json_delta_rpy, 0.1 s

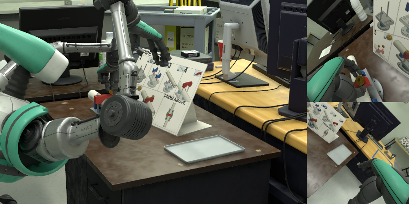R 429 -286 385, 0 0 -100, 100 0 0, 96, tips 15 -12 123, 21 106 124, 4 106 125, -13 107 122, -28 104 102. L 700 249 145, 0 0 -100, -25 -97 0, 31, tips 15 -24 124, 24 -70 125, 6 -70 125, -10 -40 61, -21 -39 57. Base. Camera -452 -1378 700, 62 73 -29, 77 -64 0

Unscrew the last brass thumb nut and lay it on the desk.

{"left": {"position": {"x": -0.8, "y": 0.6, "z": -0.6}, "rotation": {"roll": 0.1, "pitch": 0.0, "yaw": -12.0}, "grip": 0.34}}
